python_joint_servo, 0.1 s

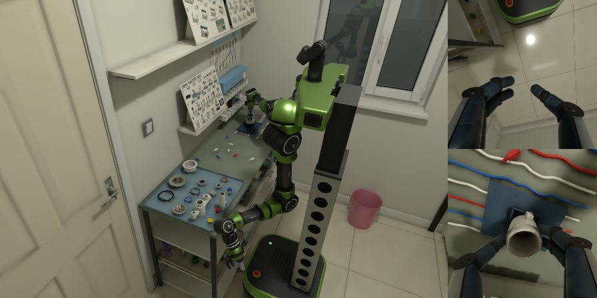R joints 43 52 37 -18 -53 -150, 590 -737 878, 0 2 -100, -39 92 1, 47, tips 0 -31 145, 12 32 146, -12 33 146. L joints 58 -17 114 -40 -103 -86, 160 477 765, 0 0 -100, -94 35 0, 26, tips 0 22 146, 12 -21 146, -12 -21 146. Torso joints 607. Base. Camera -163 1235 1980, 37 -74 -56, -89 -45 0
right.servo_j([0.757, 0.909, 0.643, -0.314, -0.929, -2.618])
right.gripper.move(0.047)
right.move_thumb(0.000, -0.031, 0.145)
right.move_index(0.012, 0.032, 0.146)
right.move_middle(-0.012, 0.033, 0.146)
left.servo_j([1.011, -0.289, 1.995, -0.706, -1.804, -1.502])
left.gripper.move(0.026)
left.move_thumb(0.000, 0.022, 0.146)
left.move_index(0.012, -0.021, 0.146)
left.move_middle(-0.012, -0.021, 0.146)
torso.move(0.607)
base.move(0.000, 0.000, 0.000)

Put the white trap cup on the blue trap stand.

right.servo_j([0.756, 0.913, 0.617, -0.320, -0.911, -2.607])
right.gripper.move(0.032)
right.move_thumb(0.000, -0.016, 0.141)
right.move_index(0.012, 0.018, 0.143)
right.move_middle(-0.012, 0.018, 0.143)
